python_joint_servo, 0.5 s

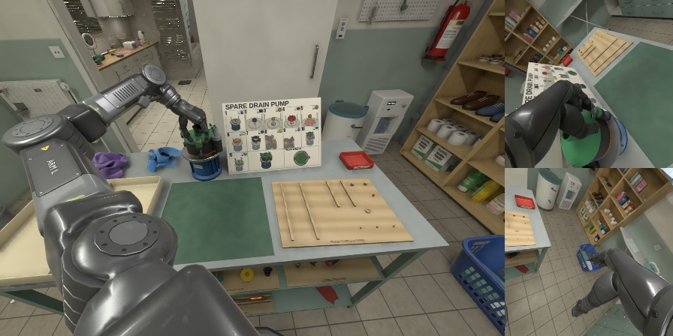R joints 6 125 30 106 117 -75 31, 375 -332 449, 0 0 -100, 100 0 0, 96, tips 15 -12 123, 21 106 124, 4 106 125, -13 107 122, -28 104 102. L joints 64 98 -56 72 127 -86 -73, 321 606 207, 1 0 -100, -65 76 0, 25, tips 15 -19 124, 15 -74 125, 6 -43 74, -10 -41 65, -22 -40 58. Torso joints 312. Base. Head 45 40. Camera 63 62 561, 52 54 -66, 71 -71 -2
right.servo_j([0.098, 2.187, 0.523, 1.842, 2.037, -1.311, 0.539])
right.gripper.move(0.096)
right.move_thumb(0.015, -0.012, 0.123)
right.move_index(0.021, 0.106, 0.124)
right.move_middle(0.004, 0.106, 0.125)
right.move_ring(-0.013, 0.107, 0.122)
right.move_little(-0.028, 0.104, 0.102)
left.servo_j([1.115, 1.702, -0.979, 1.252, 2.214, -1.502, -1.281])
left.gripper.move(0.025)
left.move_thumb(0.015, -0.019, 0.124)
left.move_index(0.015, -0.074, 0.125)
left.move_middle(0.006, -0.043, 0.074)
left.move_ring(-0.010, -0.041, 0.065)
left.move_little(-0.022, -0.040, 0.058)
torso.move(0.312)
base.move(0.000, 0.000, 0.000)
head.move(0.787, 0.699)

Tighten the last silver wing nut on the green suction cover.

left.servo_j([1.123, 1.810, -0.921, 1.369, 2.126, -1.333, -0.863])
left.gripper.move(0.024)
left.move_index(0.015, -0.075, 0.125)
left.move_middle(0.006, -0.043, 0.073)
left.move_ring(-0.010, -0.040, 0.066)
left.move_little(-0.021, -0.039, 0.060)
